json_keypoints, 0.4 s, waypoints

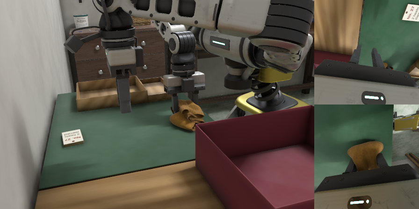R 271 88 14, 1 10 -99, -99 11 0, 46. L 482 253 143, 0 0 -100, -10 -99 0, 32. Base. Camera 586 796 350, -29 -89 -36, -94 33 -5
{"right": {"points": [269.7, 76.1, 133.6, 303.4, 84.6, 14.2, 238.3, 91.6, 14.3]}, "left": {"points": [482.3, 253.2, 263.5, 479.7, 227.3, 143.5, 485.0, 278.8, 143.4]}, "base": [0.0, 0.0, 0.000]}

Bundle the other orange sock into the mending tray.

{"right": {"points": [270.2, 76.1, 140.5, 295.5, 85.4, 21.0, 247.0, 90.6, 21.1]}, "left": {"points": [482.3, 253.1, 263.5, 479.7, 227.2, 143.5, 485.0, 278.7, 143.5]}}
